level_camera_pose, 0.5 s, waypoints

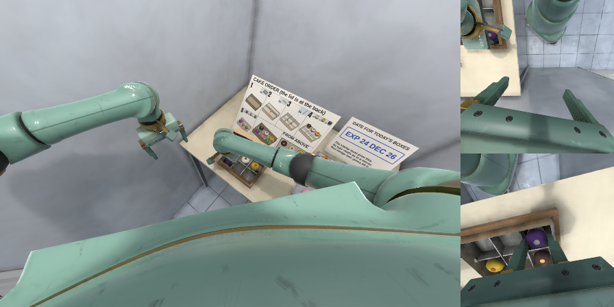R -1 677 344, 11 98 14, -78 0 63, 39. L -216 473 289, 3 100 -4, -80 0 -60, 110. Base. Camera 720, 0 87 48, 100 0 0
R500669336511598514422500563039 L446618322503600496420500440110 B500500500

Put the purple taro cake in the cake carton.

R500669336510598514422500563042
